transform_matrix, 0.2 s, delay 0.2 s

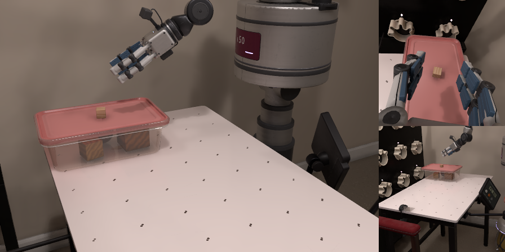R 632 102 997, 80 -21 -56, -25 -97 0, 66. Camera 911 1078 1261, -41 -82 -40, -90 44 0
matrix: 0.539 -0.253 0.803 0.632 -0.142 -0.968 -0.209 0.102 0.830 -0.001 -0.558 0.997; gripper: 0.066

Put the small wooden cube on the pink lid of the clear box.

done
